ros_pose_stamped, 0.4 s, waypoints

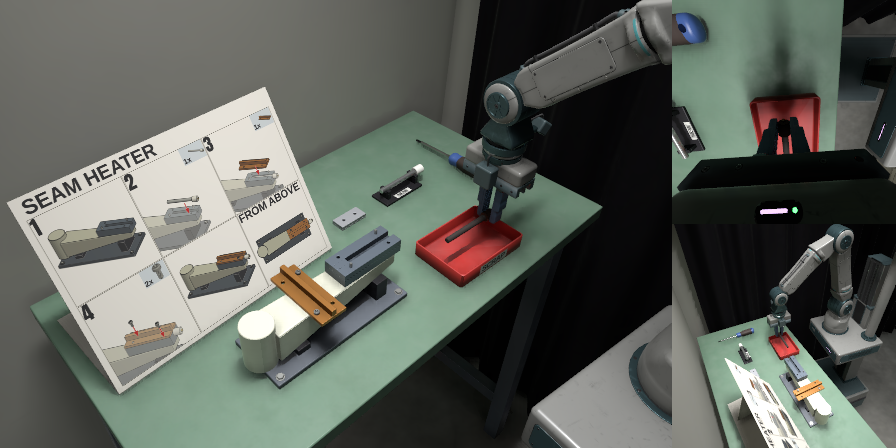R 444 38 62, 0 0 -100, -100 -9 0, 17. Camera -62 712 730, 62 -43 -66, -57 -82 -1
pose: {position: {x: 0.4440, y: 0.0385, z: 0.0616}, orientation: {x: -0.738, y: 0.675, z: 0.000, w: 0.002}}
gripper: {position: 0.0165}

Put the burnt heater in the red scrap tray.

pose: {position: {x: 0.4421, y: 0.0386, z: 0.0453}, orientation: {x: -0.738, y: 0.675, z: 0.000, w: 0.002}}
gripper: {position: 0.0000}
